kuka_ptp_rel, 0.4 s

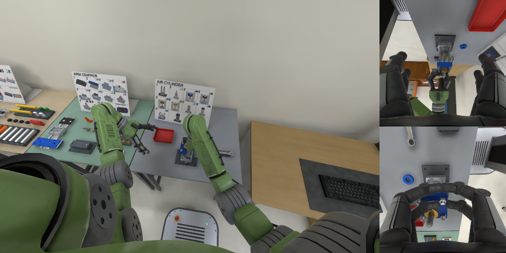R joints -34 -3 44 70 123 145 -24, 434 40 151, 0 0 -100, -100 -1 0, 0, tips 18 -5 129, 18 4 129, -18 12 131, -18 -13 131. L joints 34 -10 72 37 143 165 -96, 449 281 202, 0 -65 -76, 100 0 0, 126, tips 18 74 147, 18 -74 147, -18 -74 147, -18 74 147. Torso joints 830. Base. Camera 104 12 847, 58 8 -81, 14 -99 0

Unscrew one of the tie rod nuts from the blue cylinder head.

R: PTP_REL {A1 0.12, A2 -0.08, A3 0.05, A4 0.05, A5 0.15, A6 0.03, A7 -0.25}
R: GRIP(2.5)
R: SET_thumb({thumb_x 0.0, thumb_y -25.5, thumb_z 15.1})
R: SET_index({index_x 0.0, index_y 36.3, index_z 25.6})
R: SET_middle({middle_x 0.0, middle_y 31.4, middle_z 25.3})
R: SET_ring({ring_x 0.0, ring_y -29.6, ring_z 24.2})
L: PTP_REL {A1 0.00, A2 -0.06, A3 0.05, A4 0.02, A5 -0.01, A6 0.01, A7 0.00}
